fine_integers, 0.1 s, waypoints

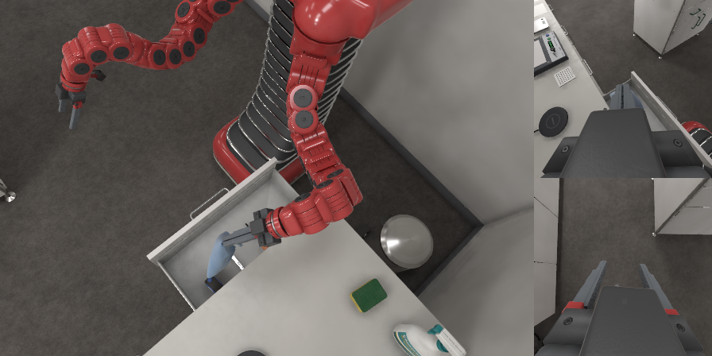R 734 -223 284, 48 -4 -87, -8 -100 0, 60. L 620 415 439, 66 -39 -64, -50 -86 0, 2. Camera 739 561 1395, -29 -21 -93, -75 66 9
73441,-22344,28425,30210,-1263,7823,5970,61990,41455,43946,25691,-6926,12044,157

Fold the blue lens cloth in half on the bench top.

73445,-22326,28445,30171,-1282,7856,5970,62032,41367,43963,25676,-6950,12042,0
